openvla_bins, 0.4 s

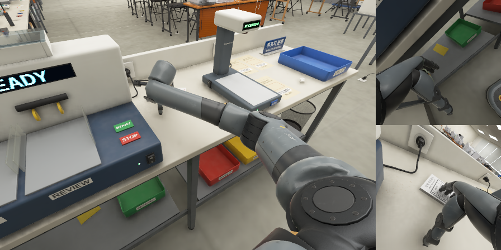R -113 -99 807, -7 72 69, -2 -70 72, 96, tips 17 -22 117, 30 115 118, 6 119 119, -19 116 115. L -387 422 388, 11 86 49, 45 40 -80, 96, tips 17 13 122, 29 -106 123, 6 -107 125, -18 -107 121. Head -32 42. Camera 1283, 0 -74 -67

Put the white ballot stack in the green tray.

141 145 109 128 128 128 255 128 128 128 128 128 128 128 126 128 128 128 128 128 128 128 128 128 128 255 128 128 128 128 128 128 128 128 128 128 128 128 128 128
